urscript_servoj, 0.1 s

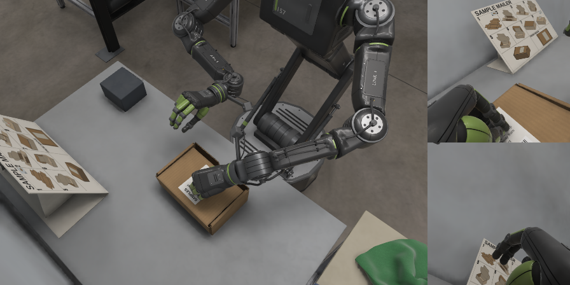R joints 55 17 -85 98 -42 -84 95, 586 -3 961, 88 -2 -48, 48 -8 88, 41, tips 15 19 124, 24 75 125, 6 75 125, -10 40 66, -21 39 59. L joints 67 36 -72 68 93 -38 0, 643 132 878, 1 -41 -91, -90 39 -19, 0, tips 13 -48 121, 21 -51 126, 2 -47 124, -12 -50 121, -28 -53 109. Torso joints 394. Base. Camera 904 494 1801, -35 -39 -85, -72 70 -2
servoj([0.9626, 0.2906, -1.4787, 1.7115, -0.7368, -1.4668, 1.6572]) # right
rq_move(145) # right
set_thumb([0.015, 0.019, 0.124]) # right
set_index([0.024, 0.075, 0.125]) # right
set_middle([0.006, 0.075, 0.125]) # right
set_ring([-0.010, 0.040, 0.066]) # right
set_little([-0.021, 0.039, 0.059]) # right
servoj([1.1740, 0.6359, -1.2584, 1.1894, 1.6274, -0.6622, 0.0034]) # left
rq_move(255) # left
set_thumb([0.013, -0.048, 0.121]) # left
set_index([0.021, -0.051, 0.126]) # left
set_middle([0.002, -0.047, 0.124]) # left
set_ring([-0.012, -0.050, 0.121]) # left
set_little([-0.028, -0.053, 0.109]) # left
set_torso([0.394])
set_base([0.000, 0.000, 0.0000])

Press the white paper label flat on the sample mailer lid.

servoj([0.9623, 0.2870, -1.4790, 1.7060, -0.7384, -1.4680, 1.6582]) # right
rq_move(146) # right
servoj([1.1657, 0.6437, -1.2612, 1.2035, 1.6211, -0.6595, 0.0120]) # left
set_thumb([0.020, -0.079, 0.101]) # left
set_index([0.019, -0.028, 0.114]) # left
set_middle([0.005, -0.040, 0.119]) # left
set_ring([-0.013, -0.051, 0.122]) # left
